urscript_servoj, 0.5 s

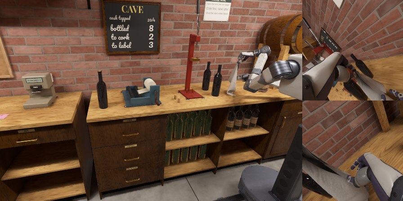R joints 43 17 -67 110 -22 -76 145, 593 53 1063, 67 68 -31, 71 -70 1, 11, tips 15 28 124, 15 65 125, 7 44 74, -10 40 67, -22 39 60. L joints 50 -14 -32 105 -53 -115 31, 578 95 1220, 39 32 -86, -68 -54 -51, 0, tips 14 -38 125, 17 -51 126, 6 -45 63, -10 -43 56, -22 -42 51. Torso joints 760. Base. Camera -735 1271 1480, 89 -23 -39, -24 -97 1
servoj([0.7422, 0.2914, -1.1609, 1.9216, -0.3771, -1.3220, 2.5326]) # right
rq_move(225) # right
set_thumb([0.015, 0.028, 0.124]) # right
set_index([0.015, 0.065, 0.125]) # right
set_middle([0.007, 0.044, 0.074]) # right
set_ring([-0.010, 0.040, 0.067]) # right
set_little([-0.022, 0.039, 0.060]) # right
servoj([0.8787, -0.2432, -0.5583, 1.8407, -0.9304, -2.0077, 0.5477]) # left
rq_move(255) # left
set_thumb([0.014, -0.038, 0.125]) # left
set_index([0.017, -0.051, 0.126]) # left
set_middle([0.006, -0.045, 0.063]) # left
set_ring([-0.010, -0.043, 0.056]) # left
set_little([-0.022, -0.042, 0.051]) # left
set_torso([0.760])
set_base([0.000, 0.000, 0.0000])

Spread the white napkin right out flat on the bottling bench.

servoj([0.7763, 0.2582, -1.1623, 1.8540, -0.3611, -1.2989, 2.5399]) # right
rq_move(224) # right
set_index([0.015, 0.066, 0.125]) # right
set_middle([0.006, 0.044, 0.074]) # right
set_little([-0.021, 0.039, 0.059]) # right
servoj([0.8803, -0.2439, -0.5578, 1.8405, -0.9303, -2.0086, 0.5466]) # left
set_thumb([0.016, -0.053, 0.121]) # left
set_index([0.019, -0.040, 0.122]) # left
set_middle([0.006, -0.044, 0.063]) # left
